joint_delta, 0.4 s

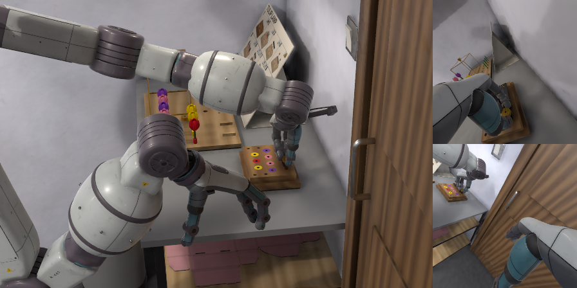R joints 20 0 31 137 15 -112 -22, 469 -377 257, 0 0 -100, 100 0 0, 119, tips 21 -13 152, 30 130 154, 6 130 155. L joints 77 0 -82 37 36 -94 119, 861 56 81, 1 1 -100, -20 -98 -1, 16, tips 22 -38 152, 34 -76 154, 9 -74 153. Torso joints 554. Base. Camera 7 -1395 1068, 36 80 -49, 90 -42 -3

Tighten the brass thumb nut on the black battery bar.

L503652433761478673262484t503470489i497517494m499513494 B500500500
